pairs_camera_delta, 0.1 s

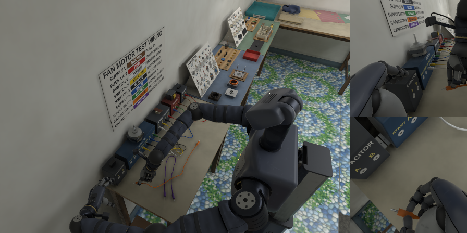R -190 357 1193, -46 89 3, 3 -3 100, 1, tips 18 34 106, 19 56 108, 7 44 64, -10 43 57, -22 42 52. L -296 359 1074, 35 23 91, 13 95 -29, 96, tips 15 12 123, 21 -106 124, 4 -106 125, -13 -107 122, -28 -104 102. Camera 1166, 1 -71 -70

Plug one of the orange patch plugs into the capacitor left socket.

R: position x=-27 y=-2 z=+9 rotation rx=-2.2 ry=+4.9 rz=+5.7 grip=-1 thumb thumb_x=+1 thumb_y=+3 thumb_z=-2 index index_x=+1 index_y=-5 index_z=-2 middle middle_x=+0 middle_y=+0 middle_z=+0 ring ring_x=+0 ring_y=+1 ring_z=-1 little little_x=+0 little_y=+0 little_z=+0 | L: position x=+0 y=+0 z=+0
